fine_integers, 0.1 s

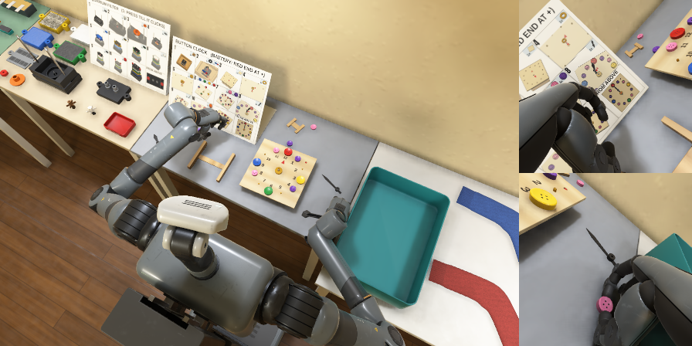R 475 -190 1, 0 0 -100, 100 -1 0, 8, tips 17 28 107, 25 62 108, 6 44 64, -13 42 57. L 529 331 109, 0 0 -100, -96 27 0, 18, tips 18 -23 107, 26 -70 109, 6 -44 75, -13 -40 66. Base. Camera -41 -221 1283, 38 24 -89, 48 -88 -4
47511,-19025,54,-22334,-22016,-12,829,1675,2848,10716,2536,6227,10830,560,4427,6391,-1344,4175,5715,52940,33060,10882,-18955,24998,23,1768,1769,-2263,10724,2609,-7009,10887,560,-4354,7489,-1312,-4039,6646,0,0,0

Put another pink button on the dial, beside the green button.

47324,-18247,2141,-21946,-22402,-9,0,1808,3110,10594,2442,5796,10650,560,4503,6356,-1328,4161,5714,52939,33058,10880,-18955,24999,21,1754,1776,-2255,10726,2616,-6948,10961,560,-4341,7424,-1314,-4038,6656,-2,0,0
